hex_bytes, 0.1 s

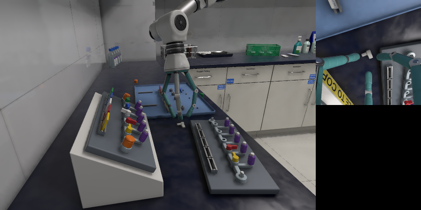R 72 282 593, 8 97 -22, 77 -20 -61, 42, tips 0 -28 200, 23 13 200, -23 14 199. Base. Camera 326, -1 38 92, 100 2 0

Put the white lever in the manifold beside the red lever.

8097E47F473F7CE9F6C38800800800800800800800800800800800800
